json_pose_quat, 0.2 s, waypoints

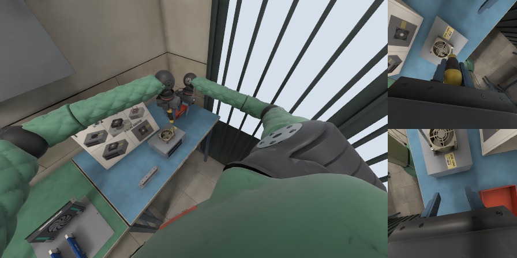R 684 -402 163, -12 41 -91, 96 28 0, 60. L 608 -274 262, 0 0 -100, -80 -60 0, 29. Base. Head -38 50. Camera 126 -55 769, 50 -39 -77, -62 -79 0
{"right": {"position": [0.684, -0.402, 0.163], "rotation": [0.173, -0.584, -0.782, -0.131], "gripper": 0.060}, "left": {"position": [0.608, -0.274, 0.262], "rotation": [0.000, -0.896, 0.444, -0.001], "gripper": 0.029}, "base": [0.000, 0.000, 0.000], "head": [-0.664, 0.872]}

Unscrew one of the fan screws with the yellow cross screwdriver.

{"left": {"position": [0.608, -0.273, 0.261], "gripper": 0.000}, "base": [0.000, 0.000, 0.001]}
